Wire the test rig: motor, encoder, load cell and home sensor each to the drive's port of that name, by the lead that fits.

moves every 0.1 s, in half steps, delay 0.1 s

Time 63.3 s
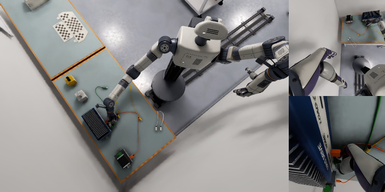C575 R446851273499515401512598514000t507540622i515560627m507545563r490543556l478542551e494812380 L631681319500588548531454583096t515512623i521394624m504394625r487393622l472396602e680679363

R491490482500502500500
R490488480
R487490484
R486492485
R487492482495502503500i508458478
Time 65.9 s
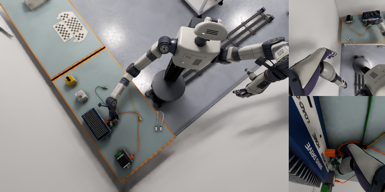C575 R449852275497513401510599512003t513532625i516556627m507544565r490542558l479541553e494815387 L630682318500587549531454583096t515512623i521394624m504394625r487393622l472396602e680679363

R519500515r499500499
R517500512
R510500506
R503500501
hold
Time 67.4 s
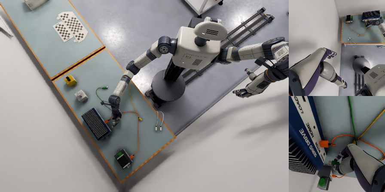C575 R457843277497513401510599512003t512532625i516556627m507544566r490542558l479541553e494817394 L630682318500587549531454583096t515512623i521394624m504394625r487393622l472396602e680679363

hold
hold
hold
hold
hold
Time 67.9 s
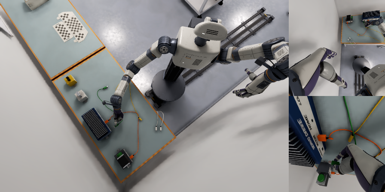C575 R460840276497513401510599512003t512532625i516556627m507544566r490542558l479541553e494818394 L630682318500587549531454583096t515512623i521394624m504394625r487393622l472396602e680679363

B501499505
B504496519
B508492536
B511489550
B512488557
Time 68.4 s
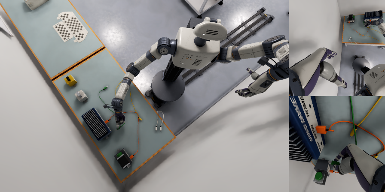C575 R466840267503512401510599513003t512532625i516556627m507544566r490542558l479541553e494818386 L634681319498588548526454585096t515512623i521394624m504394625r487393622l472396602e681679366

B511488555
B508490543
B505494526
hold
hold
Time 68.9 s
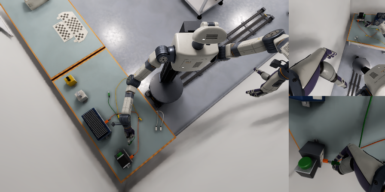C575 R489840240520513403507599515003t512532625i516556627m507544566r490542558l479541553e495818362 L645682319489587547511454588096t515512623i521394624m504394625r487393622l472396602e683679375

hold
hold
hold
hold
hold
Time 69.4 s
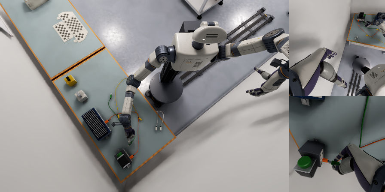C575 R489840240520513403507599514003t512532625i516556627m507544566r490542558l479541553e495818363 L645682320489587547511454588096t515512623i521394624m504394625r487393622l472396602e683679375

hold
R516516487500510500500
R529534474500520500500e548528480
R530550467500524500500t503512497i502488496m500500499e575538471
R513552469500524500500e581534466
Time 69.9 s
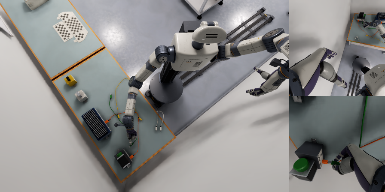C575 R492844237512513401509599514003t512532625i516556627m507544566r490542558l479541553e499820361 L645681320489587547511454588096t515512623i521394624m504394625r487393622l472396602e683679375

R495542471500520500500t503513497i502486496l500500499e568520466
R483526475500516500500t504515496i503485495m500501498r500501498e548508467
R484510486500510500500t504516495i503483494l500501499e525500478
Rt504518495i503482493l500501499
R500500500500502500500t504516495i502483494
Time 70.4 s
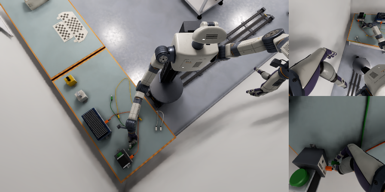C575 R490852231498513401510599512003t513532625i517556627m507545563r490543557l478542552e514825353 L645682320489587547511454588096t515512623i521394624m504394625r487393622l472396602e683679375

Rt503512497i501488496
Rt503511497
Ri502488496m500499501r500500501l501499501
R491500496499498503500r500499501
R478500487496494506500e504492485
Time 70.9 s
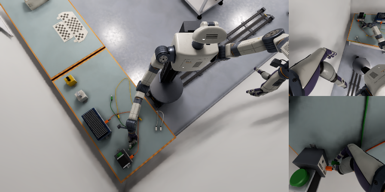C575 R490852231498513401510599512003t512532625i516556627m507545564r490543557l478541552e514825353 L645682320489587547511454588096t515512623i521394624m504394625r487393622l472396602e683679375

R472500485496494509500e507490479
R480502488
R486500489
R489498492500500500500
R493498495
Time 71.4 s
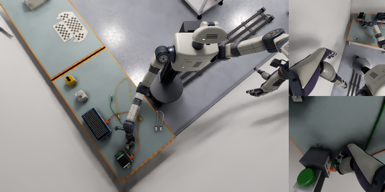C575 R485852228501510401506599510003t512532625i516556627m507544564r490542557l478541552e515822349 L645682320489587547511454588096t515512623i521394624m504394625r487393622l472396602e683679375

R493498495
R493498495t503512497m500500501
Rt504513497i503486496
R496498496t504514496i503484495m500500499r500501499l500501499
Rt504515496i503482494m500501498
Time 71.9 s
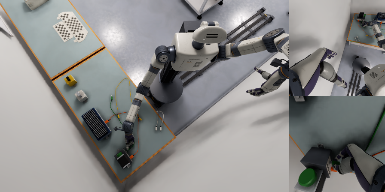C575 R484852227501511401506599511002t512534625i517557627m507544565r490542557l478541552e514821347 L646682320489587547511454588096t515512623i521394624m504394625r487393622l472396602e683679375

Rt504516495i502480493
Rt505517494i503479492r500500499 L499500498
Rt505521493i503476491
Rt506528489i504468485
R494496496t505528489i501467484
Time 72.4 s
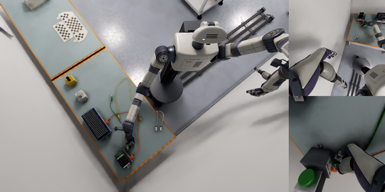C575 R484852227501511401506599511001t513535624i520557627m507545563r490543556l478542551e514821347 L646681320489587547511454588096t515512623i521394624m504394625r487393622l472396602e683679375

R493496495t506528489
R493496495t508529488
R492494493
R491494491
R490494489
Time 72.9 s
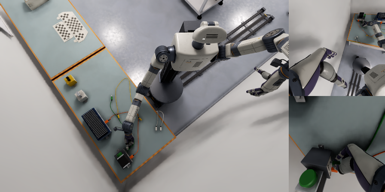C575 R483852227501511401506599511001t510535624i516556627m507545563r490543556l478542551e514821347 L646681320489587547511454588096t515512623i521394624m504394625r487393622l472396602e683679375

R489494488
hold
R490492489t511528489
hold
hold
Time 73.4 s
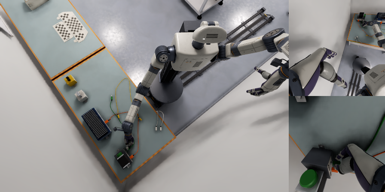C575 R483852227501511401506599511000t509536624i516557627m507545563r490543556l478542551e514820346 L646681320489587547511454588096t515512623i521394624m504394625r487393622l472396602e683679375

hold
hold
Rt511532485i507463480
R491490491t512533484i508461479
R490490489t512534484
R487490488t512533485
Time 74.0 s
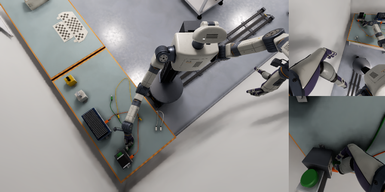C575 R483852226501511401506599511000t510536624i516557627m507545563r490543556l478542551e514820346 L646681320489587547511454588096t515512623i521394624m504394625r487393622l472396602e683679375

R487490487
R486490485
R486488485
R483488484
R482488482t509533485
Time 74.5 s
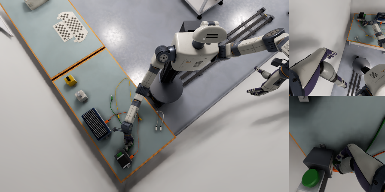C575 R482852226502512401506599512000t510537624i516558627m507545563r490543556l478542551e513819345 L646681320489587547511454588096t515512623i521394624m504394625r487393622l472396602e683679375

R482488482
hold
hold
R494492492t510529487i508461481
R501496497t509525490i507465484
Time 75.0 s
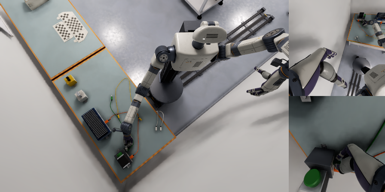C575 R481851225502512401506599512000t509538623i515559627m507545563r490543556l478542551e513818344 L646681320489587547511454588096t515512623i521394624m504394625r487393622l472396602e683679375

R504498503t508522492i506468487
R506500504t507520492i505471488
R507500505t506520493i505474490
R507498505t505519494i504476491
Rt504519494i504477492
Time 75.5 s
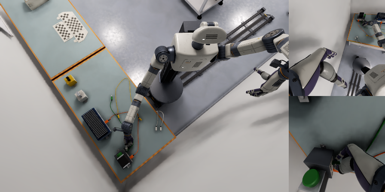C575 R482852226501510401506599511001t511535624i516557627m507545563r490543556l478542551e514820346 L645682319489587547511454588096t515512623i521394624m504394625r487393622l472396602e683679375

Rt504519494i504478492
Rt503519494i504479493
Rt503519494
Ri502480493
Rt503518494i498478492
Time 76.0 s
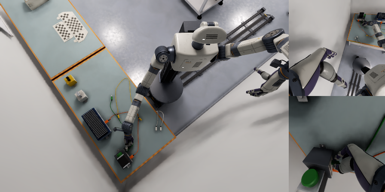C575 R483852226501511401506599511001t513535625i522557627m507545563r490543556l478542551e514820346 L645682319489587547511454588096t515512623i521394624m504394625r487393622l472396602e683679375

R502498504t503518494
hold
hold
hold
R496496502t501518494i494480492
R496496500t500511496i493487495m500499503r500499502l501499502
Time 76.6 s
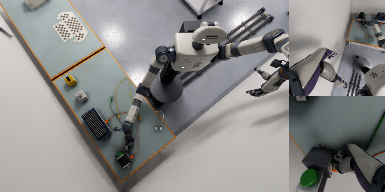C575 R483852226501511401506599511001t515534625i525556627m507545563r490543556l478542551e514820346 L645682319489587547511454588096t515512623i521394624m504394625r487393622l472396602e683679375

R496496502t500500499i493500498m499499506r500499504l501497504
R502498508t501493499i496509498m499499509r500498508l501498507
R510496524t502493500i498509498m500499508
R518490540500498500500t502494500i498509498r500499505l500500503
R524474553500488500500t501498500i499504500m500500502l500500502
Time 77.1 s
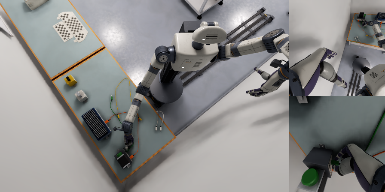C575 R483851228501510401506599510009t514529624i516563625m506544572r490540563l479539558e514822348 L645682319489587547511454588096t515512623i521394624m504394625r487393622l472396602e683679375

R529452557500478500500i499500500
R537434555500470500500i500499501e467510550
R547426548500468500500e466502539
R547432539500470500500
R539440532498474501500
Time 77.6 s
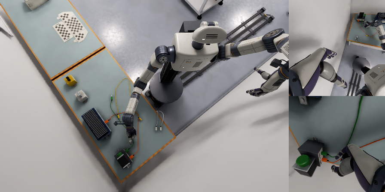C575 R493838242519511402504599512013t515527624i515567626m506543574r490540566l479539559e509826361 L645681320489587547511454588096t515512623i521394624m504394625r487393622l472396602e683679375

R513452521497478504500
R485464510497482508500
R469466505497484513500
R465462506496484513500
R464456509494484514500
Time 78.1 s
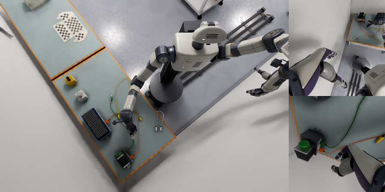C575 R495826247536511407496599510013t515527624i515567626m506543574r490540566l479539559e502823363 L645682320489587547511454588096t515512623i521394624m504394625r487393622l472396602e683679375

R463452512495482516500
R464450513496480518500
R466448517496480518500
R468446521493480517500
R471442522493480517500
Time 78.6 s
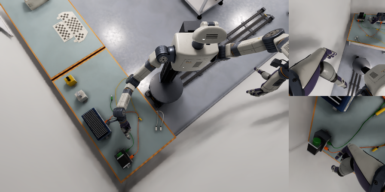C575 R486814251549513414480598504013t515527624i515567626m506543574r490540566l479539559e493816363 L645682320489587547511454588096t515512623i521394624m504394625r487393622l472396602e683679375

R472440525494480519500
R475438526494480519500
R479438529496480518500
R479438530496480518500
R482438531495480516500
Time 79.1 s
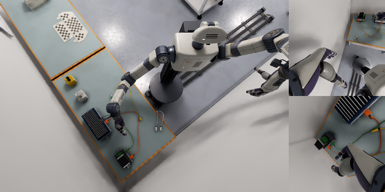C575 R480799257561518423465593493013t515527624i515567626m506543574r490540566l479539559e484808364 L645682320489587547511454588096t515512623i521394624m504394625r487393622l472396602e683679375

R487442531495480516500
R489442532495482516500
R491444531494484514500
R493450530496484513500
R496456527496486511500e479470511
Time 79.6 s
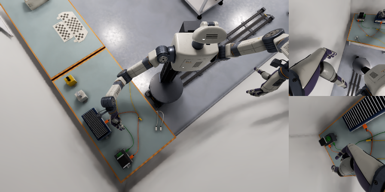C575 R476783266570524433453587482013t515527624i515567626m506543574r490540566l479539559e478799366 L645682320489587547511454588096t515512623i521394624m504394625r487393622l472396602e683679375

R497472517499492507500e486480507
Re495492503
R500500500
hold
hold
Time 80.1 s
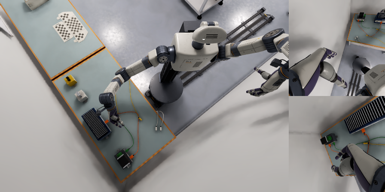C575 R476777270573527437450584478013t515527624i515567626m506543574r490540566l479539559e475795368 L645681320489587547511454588096t515512623i521394624m504394625r487393622l472396602e683679375

Lm500501500
Li498500500m500515500r500508501l500501501
Li496500500m500547485r500538496l502520507
Li495500500m501555465r502563471l505552498
Lm502540454r502552450l507562471
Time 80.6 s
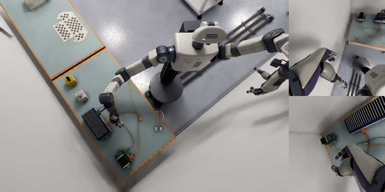C575 R476777270573527437450584478013t515527624i515567626m506543574r490540566l479539559e475795368 L645681320489587547511454588085t515512623i518395624m504429618r487420621l473409608e683679375

Li498500500m502516465r502525452l505540452
Lr501504474l502512464
Ll500499483
hold
R498500501 Lr500500499 B500500498
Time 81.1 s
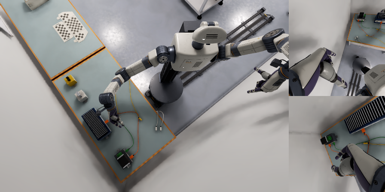C575 R476777270573527437450584478013t515527624i515567626m506543574r490540566l479539559e475795368 L645681320489587547511454588072t515512623i515395624m506456575r490460567l478461562e683679375

Ll500500499 B500500491
L498500501 B500499481
B500499471
B501499463
B502498454
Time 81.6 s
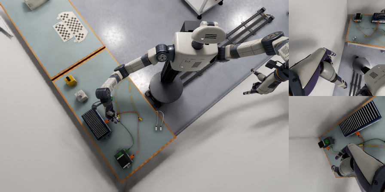C575 R466777279569527433449584481013t515527624i515567626m506543574r490540566l479539559e472795375 L639681317492587548517454587072t515512623i515394624m506456575r490460567l478461560e681679371

B502498446
B502498440
B502498434
B502497428
B502497424
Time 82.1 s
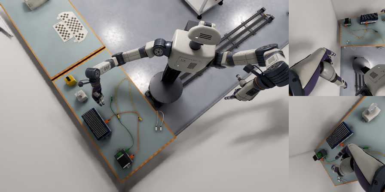C575 R438777312552527419446584493013t515527624i515567626m506543574r490540566l479539559e466795402 L615682310504587549536454581072t515512623i515394624m506456575r490460566l478461560e669679354

B503498422
B503498421
B503498421
B504499422
B504499422
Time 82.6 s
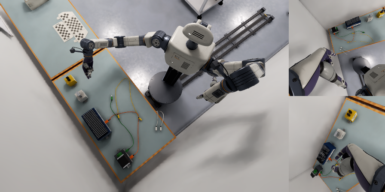C575 R414778363526527407446584510013t515527624i515567626m506543574r490540566l479539559e467795440 L582682309518587545558454567072t515512623i515394624m506456575r490460566l478461560e647679335

B503498427
B503499432
R500500500 B503500438
B502499443
B502499451
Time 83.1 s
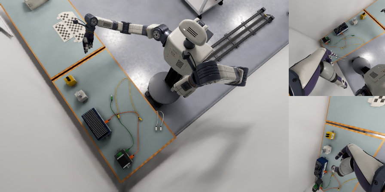C575 R406778412500527404451584523013t515527624i515567626m506543574r490540566l479539559e478795474 L554681316529587539574454549072t515512623i515394624m506456575r490460566l478461560e623679324

B502500460
B501500468
B501500478
B501500487
hold
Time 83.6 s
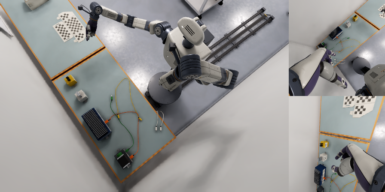C575 R407778436488527404454584529013t515527624i515567626m506543574r490540566l479539559e488795490 L542681322534587535579454539072t515512623i515394624m506456575r490460566l478461560e609679320

hold
hold
hold
hold
R500502500 L500502500
R500510500e500510500 L500510500e500510500
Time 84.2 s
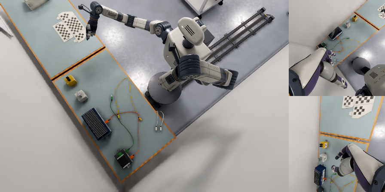C575 R407777436488527405454584530013t515527624i515567626m506543574r490540566l479539559e488795490 L542682322534587535580454539072t515512623i515394624m506456575r490460566l478461560e609679320

R500524500e500524500 L500524500e498526501
R500540500e500540500 L500538500e498540501
R500550500e502548499 L498550501e504546498
R500556500e504552498 L498556501e508546494
R500550500e502546499 L500550500e504544496
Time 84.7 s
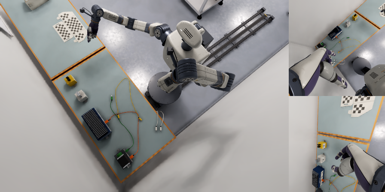C575 R407787436488527405454584530013t515527624i515567626m506543574r490540566l479539559e488803490 L541691322534587535580454539072t515512623i515394624m506456575r490460566l478461560e609686320

R500542500e500542500 L502542499e500542500
R500542500e500542500 L502544499e500542500
R500544500e500542500 L500544500e500544500
R500546500e500544500 L500544500e500544500
R500544500e500542500 L500542500e498544501
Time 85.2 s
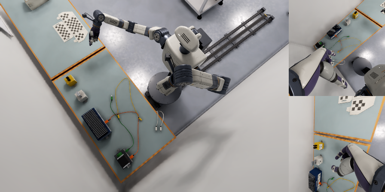C575 R407799436488527405454584530013t515527624i515567626m506543574r490540566l479539559e489815490 L542703322534587535580454539072t515512623i515394624m506456575r490460566l478461560e610698319

R500542500e500542500 L500542500e498542501
R500540500e500542500 L500542500e498542501
R500536500e497540499 L500538500e495542503
R500528500e496532500 L500526500e489538505
L500512500e491522504
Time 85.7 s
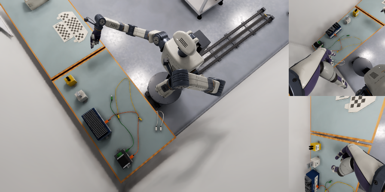C575 R407809436488527405454584530013t515527624i515567626m506543574r490540566l479539559e489826490 L542713322534587535580454539072t515512623i515394624m506456575r490460566l478461560e610709320

hold
hold
L500502500
hold
hold
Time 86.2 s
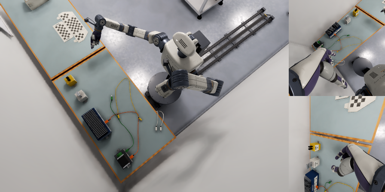C575 R407810436488527405454584530013t515527624i515567626m506543574r490540566l479539559e488828490 L542714322534587535580454539072t515512623i515394624m506456575r490460566l478461560e609712320

L479530502502502504500t500490502i500510502e505512475
L458558501504506509500t500488502i500511502e505526448
L444578499506508513500t500487501i500514501e498538429
L436584498506508513500t500490500i500511500e488548423
L436588501507506514500t500491499i500510499e485548429
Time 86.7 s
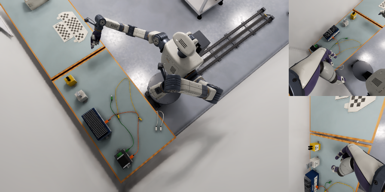C575 R407810436488527405454584530013t515527624i515567626m506543574r490540566l479539559e488828490 L532726322530588536584458534051t515499625i515409626m506456575r490460566l478461560e609716311

L435586504507506514500t500490500i500510500e482550437
L435588504505506515500t500489500i500512500e478550444
L436588501505506515500t500489500i500512500e479544454
L436588501507508514500t500491500i500512500e480538465
L437588503507508514500t500491500i500505500e478536471
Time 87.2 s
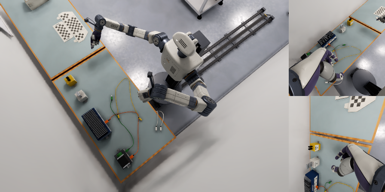C575 R407810436488527405454584530013t515527624i515567626m506543574r490540566l479539559e488828490 L515749323521589540590467527026t515483625i515427625m506456575r490460566l478461560e603729296

L437588503507506514500t500495500i500502500e477538471
L436588501507504514500t501490498i501512497m500500499r500500498l501500499e473540473
L436590501507504514500t500496500i500503500m500501500r500500499e470540475
L437590500505506515500t501486496i502513496m500500499r500500499e469542478
L437592500505506515500t499501500i499496501m500500501r500500501e467544479
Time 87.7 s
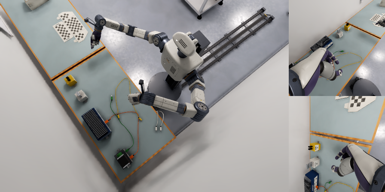C575 R407810436488527405454584530013t515527624i515567626m506543574r490540566l479539559e488828490 L498772324513589544595476519010t516472624i516437625m506457574r490460565l479461559e596738289

L437590500507504514500t499503501e464548482
L437590500507504514500e461550484
L438592502507504514500e459554485
L438592502508504516500m500500499e458556488
L439590499508504516500
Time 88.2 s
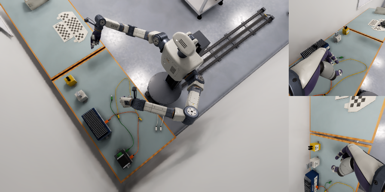C575 R407810436488527405454584530013t515527624i515567626m506543574r490540566l479539559e488828490 L481796324504587549598488513013t515473625i515434625m506456575r490460566l479461559e585751284

L437592500507504514500
L438592502507504514500
L438594502507504514500e452578502
L440592501507502514500e454576507
L440592501507502514500e454586512
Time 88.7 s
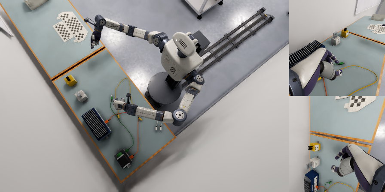C575 R407810436488527405454584530013t515527624i515567626m506543574r490540566l479539559e488828490 L465819325496583555600499508013t515473625i515434625m507456574r490460566l479461559e573770283

L440592501507502514500e457592517
L442586500507502514500
L445582501507502514500
L453572501506502513500
L462558501504500509500
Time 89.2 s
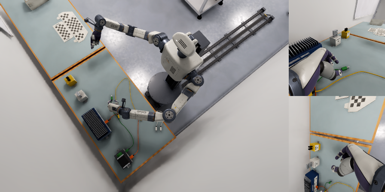C575 R407810436488527405454584530013t515527624i515567626m506543574r490540566l479539559e488828490 L450842326488578561599511506013t515473625i515434625m507456574r490460566l479461559e562794288

L479534502
hold
L500500500
hold
hold
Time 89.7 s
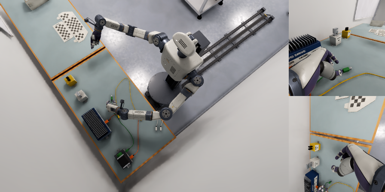C575 R407810436488527405454584530013t515527624i515567626m506543574r490540566l479539559e488828491 L446847326485577562599514506013t515473625i515434625m507456574r490460566l479461559e558803293

L498512523
L497526547
L497538548501502502500e491514513
L497540530501500502500t500494500i500504500
L498538514
